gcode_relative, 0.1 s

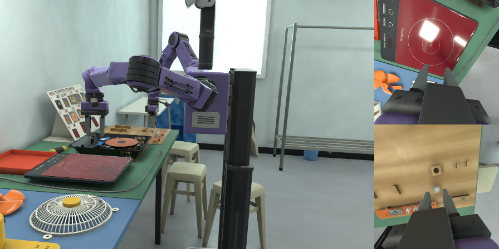R 327 -538 50, 0 0 -100, -10 -100 0, 31. L 465 205 179, 0 1 -100, -100 -7 0, 41. Base. Camera 108 1468 510, 1 -98 -22, -100 -1 4

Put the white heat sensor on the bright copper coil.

T1 G91 G1 X0.6 Y0.1 Z-6.0 A0.0 B0.0 C0.0 S29.9
